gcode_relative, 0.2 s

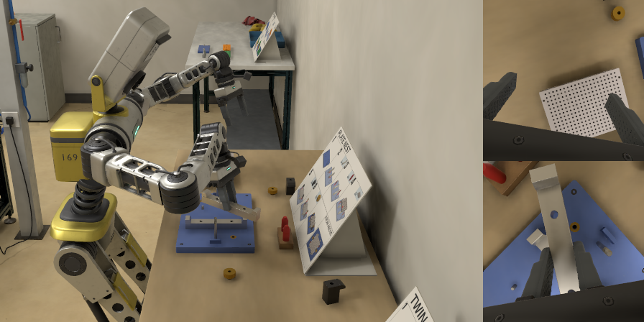R 392 -164 112, 23 -13 -97, -51 -86 -1, 26. L 415 317 203, 30 -16 -94, -48 -88 0, 110. Base. Camera 393 -1592 869, 2 92 -40, 100 -2 1

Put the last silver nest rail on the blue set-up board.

T1 G91 G1 X-15.4 Y49.7 Z-7.5 A-0.3 B-1.6 C11.4 S0.4
